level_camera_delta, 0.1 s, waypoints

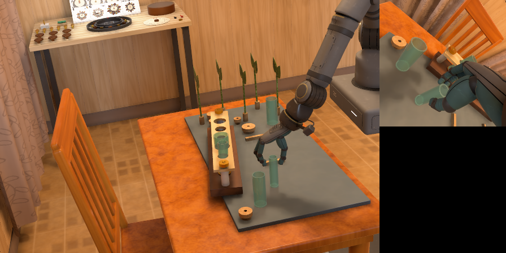R 146 751 1289, 0 100 0, -99 0 14, 32, tips 13 18 104, 18 62 105, 3 63 105. Base. Camera 845, -5 43 90, 99 11 0

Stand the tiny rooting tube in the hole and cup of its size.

R500502500500500500502t500499500i500501500m500500500 B501501500
